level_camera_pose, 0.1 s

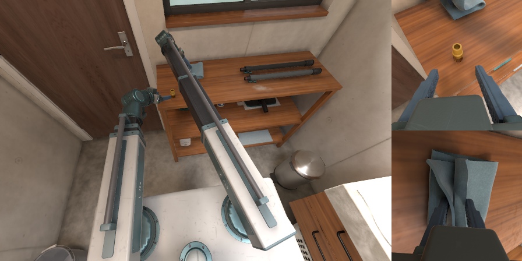R -51 651 887, 50 85 18, 86 -51 5, 28. L -169 599 592, 28 63 72, 93 0 -36, 60. Camera 1557, 0 85 53, 100 0 0
R487663472550585518586449505028 L458650398528563572593500464060

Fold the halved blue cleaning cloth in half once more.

R484663471550585519586449504028
